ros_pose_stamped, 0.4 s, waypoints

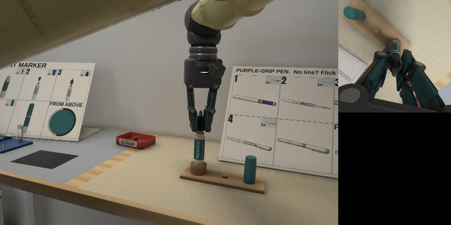R 700 0 134, 0 0 -100, -82 58 0, 18. Camera 272 -453 269, 59 79 -18, 81 -59 2
pose: {position: {x: 0.7001, y: 0.0004, z: 0.1341}, orientation: {x: -0.460, y: 0.888, z: -0.001, w: 0.001}}
gripper: {position: 0.0179}

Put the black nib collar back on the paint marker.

pose: {position: {x: 0.7016, y: 0.0009, z: 0.1315}, orientation: {x: -0.460, y: 0.888, z: -0.001, w: 0.001}}
gripper: {position: 0.0000}
